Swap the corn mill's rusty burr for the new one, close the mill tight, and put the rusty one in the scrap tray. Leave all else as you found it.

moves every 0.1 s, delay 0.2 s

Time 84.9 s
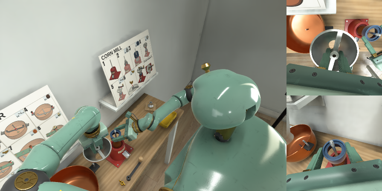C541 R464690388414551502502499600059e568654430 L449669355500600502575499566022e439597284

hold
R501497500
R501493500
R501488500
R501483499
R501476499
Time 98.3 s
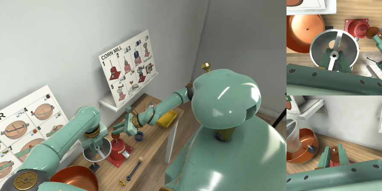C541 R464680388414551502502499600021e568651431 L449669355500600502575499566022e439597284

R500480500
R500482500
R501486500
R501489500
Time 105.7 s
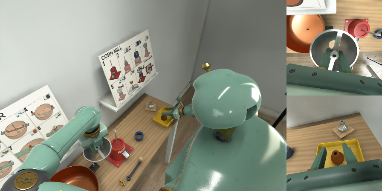C541 R539718457427551545552499585044e631642428 L449669355500600502575499566022e439597284

R486498521
R485500523
R485500523
R486499522
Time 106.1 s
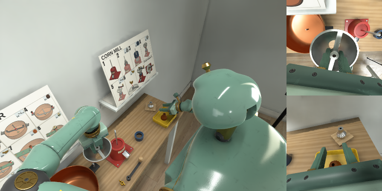C541 R534716465427551545552499586044e629642429 L449669355500600502575499566022e439597284

R487499521
R488500520
R490500517
R492500513
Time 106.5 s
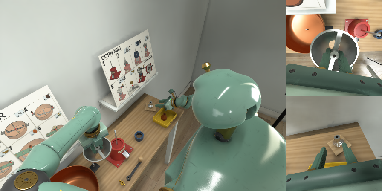C541 R528716474426551545552499586044e623645431 L449669355500600502575499566022e439597284

R494500508
R497499505
hold
R500500500
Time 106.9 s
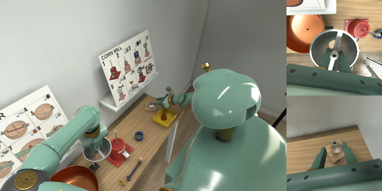C541 R524716480427551545552499586044e618647432 L449669355500600502575499566022e439597284

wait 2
R500500500
R498501501500500500503
R496503502
R494504503500500500495
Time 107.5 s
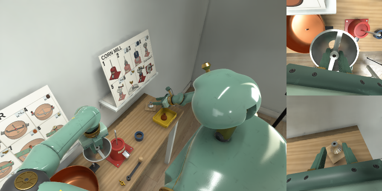C541 R524716480427551545552499586044e618648432 L449669355500600502575499566022e439597284

R492506504
R490508506500500500492
R490509507
R490508506
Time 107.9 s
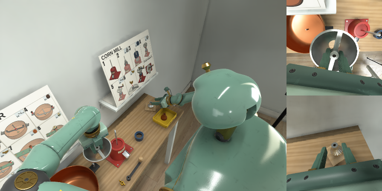C541 R521718481426551545552499586041e614650432 L449669355500600502575499566022e439597284

R492507504
R493505503
R496504503
R498502502500500500503
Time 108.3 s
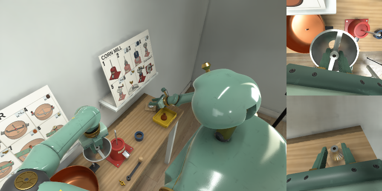C541 R517722484426551544552500586039e609654432 L449669355500600502575499566022e439597284

hold
R500500500500500500496
hold
hold
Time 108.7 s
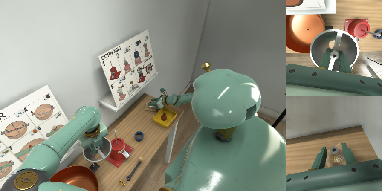C541 R515723485426551544552500586042e607656431 L449669355500600502575499566022e439597284

hold
hold
R500498499501500500492
R500498499501500500462
hold
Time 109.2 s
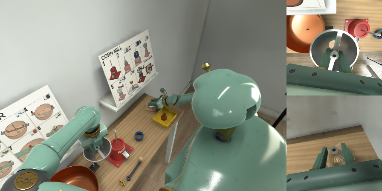C541 R515723485427551544552500586038e607656431 L449669355500600502575499566022e439597284

R500499499
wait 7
R500497499
R500494499
R500490499
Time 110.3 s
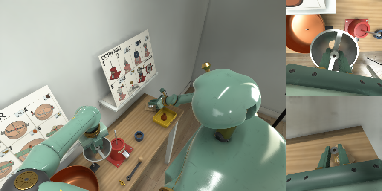C541 R515723485427551545552499586021e607656431 L449669355500600502575499566022e439597284

R500487499
R501484497
R502482494
R503483488500499501500
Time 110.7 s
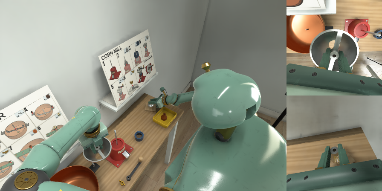C541 R515720485427551545552499586021e608652433 L449669355500600502575499566022e439597284

R505485482e511484504
R506486475500498500500
R506485471500497500500
R506485468
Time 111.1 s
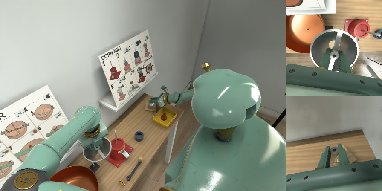C541 R516713480426551544551499586021e612645435 L449669355500600502575499566022e439597284

R506485467500497500500
R506485469
R505485470500497501500
R500484471500496501500
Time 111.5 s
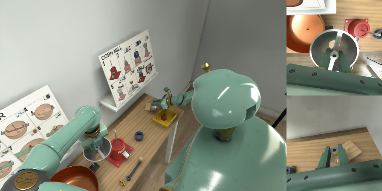C541 R519707466425551542548499588021e618639435 L449669355500600502575499566022e439597284

R493483471500496501500
R487482472500496500500
R485482472500495500500
R484481473500495501500
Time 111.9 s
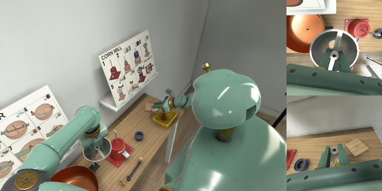C541 R519701454423551538544499590021e622636434 L449669355500600502575499566022e439597284

R484481473500495501500
R484482473500495500500
R484482474500495500500
R484482473500495501500
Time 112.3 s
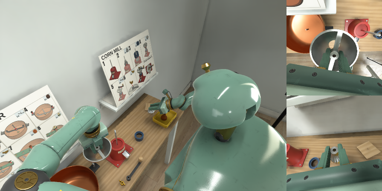C541 R513694442420551533538500593021e620634436 L449669355500600502575499566022e439597284

R484482473500495501500
R484481474500495500500
R485481475500495500500
R484481474500495501500
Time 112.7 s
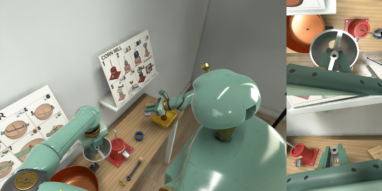C541 R506686431418551527531500595021e615634437 L449669355500600502575499566022e439597284

R484481474500495501500
R484482474500496500500e477495505
R483481474500495500500
R483482474500495501500
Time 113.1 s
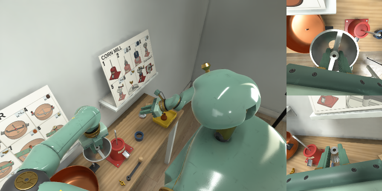C541 R499679420416551521524500597021e607633439 L449669355500600502575499566022e439597284

R483483474500495501500
R481485475500495500500
R479487477500496500500
R476490478500496501500
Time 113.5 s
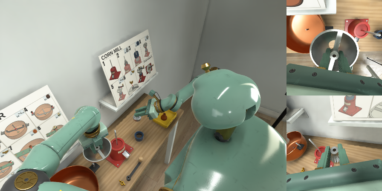C541 R491671409415551515517500599021e596631441 L449669355500600502575499566022e439597284

R475492477500495501500
R475493478500495500500
R475493480500496500500
R476495482500496501500
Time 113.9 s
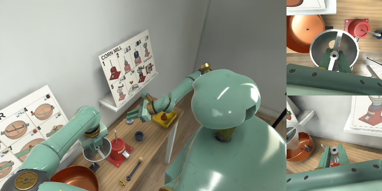C541 R480667399414551509510500600021e582631441 L449669355500600502575499566022e439597284

R478498484500497501500
R481500487500498500500
R484501489500498500500
R489502492
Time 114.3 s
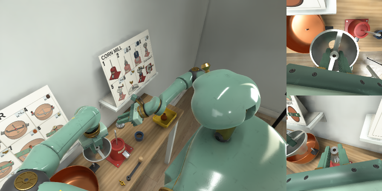C541 R470666391414551504504500600021e570630438 L449669355500600502575499566022e439597284

R493502494
R497502497500499500500
R500502499
hold
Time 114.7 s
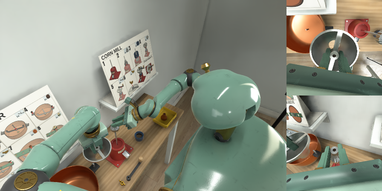C541 R464667388414551502503500600021e563631436 L449669355500600502575499566022e439597284

hold
hold
R501500500
R501501500
R501502499
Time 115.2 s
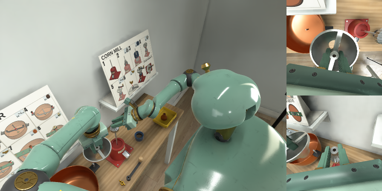C541 R464668388414551502502500600021e563631435 L449669355500600502575499566022e439597284

R501503499
R501503499
R501503499
R501504499
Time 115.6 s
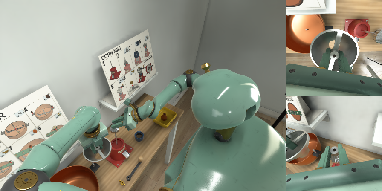C541 R464669388414551502502500600021e563632435 L449669355500600502575499566022e439597284

R501504500
R501502499
R501500499
hold
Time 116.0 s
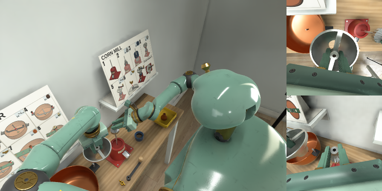C541 R464672388414551502502500600021e564634435 L449669355500600502575499566022e439597284

hold
R501500499
R501502500
R501505499
R501508499
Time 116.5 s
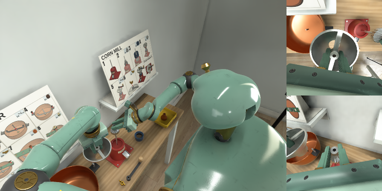C541 R464672388414551502502499600021e564634435 L449669355500600502575499566022e439597284

R501510499
R501511499
R501512499
R501513499
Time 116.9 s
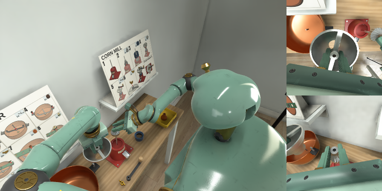C541 R464676388414551502502499600021e564637434 L449669355500600502575499566022e439597284

R501512499
R501512499
R501510499
R501509500
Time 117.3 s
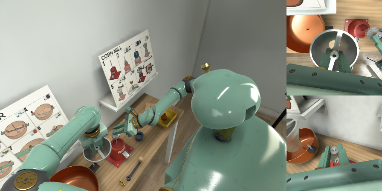C541 R464682388414551502502499600021e564641434 L449669355500600502575499566022e439597284

R501506500
R500503500
hold
hold
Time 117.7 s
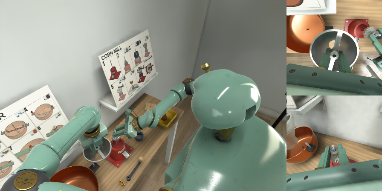C541 R464686388414551502502500600021e564644433 L449669355500600502575499566022e439597284

hold
R501502500
R501505500
R502510500
R502513500
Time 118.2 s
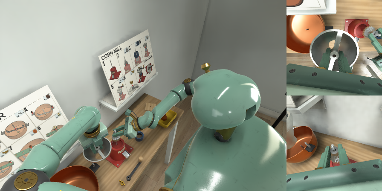C541 R463688388414551502502500600021e564644433 L449669355500600502575499566022e439597284

R502514499
R501514499
R501514499
R501514499
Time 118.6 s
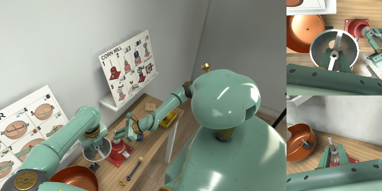C541 R464694388414551502502500600021e565648431 L449669355500600502575499566022e439597284

R501511500
R501508500
R501504500
R501502499
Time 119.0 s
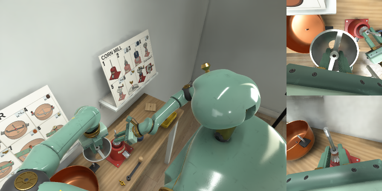C541 R464700388414551502502500600021e565652430 L449669355500600502575499566022e439597284

R501502499
R501503499
R501504499
R501504499
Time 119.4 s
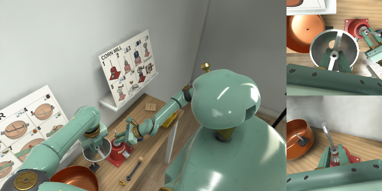C541 R464701388414551502502500600021e565653429 L449669355500600502575499566022e439597284

R501502499
R501501499
hold
hold
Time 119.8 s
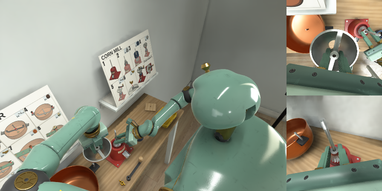C541 R464703388414551502502499600021e565654429 L449669355500600502575499566022e439597284

R501500500500500500523
R501499499
hold
R500499500
hold
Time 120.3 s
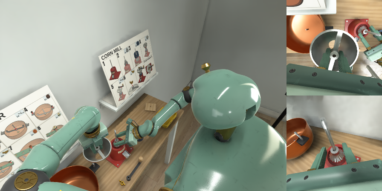C541 R464703387414551502502499600044e565654429 L449669355500600502575499566022e439597284

R500499500
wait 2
R502499500
R504498499
R507495499
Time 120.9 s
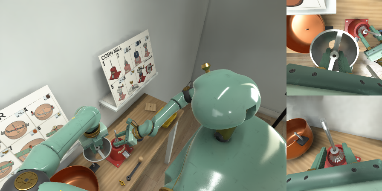C541 R464703388414551502502499600044e565654429 L449669355500600502575499566022e439597284

R510493500
R514490500
R516489500500500500505
R519489502
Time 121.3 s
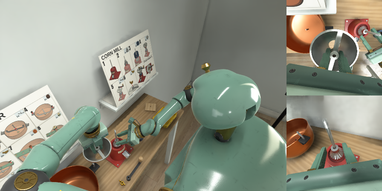C541 R467701387414551502502499600044e568654430 L449669355500600502575499566022e439597284

R521490505500500500504
R519494511
R517499517500500500508
R516502520
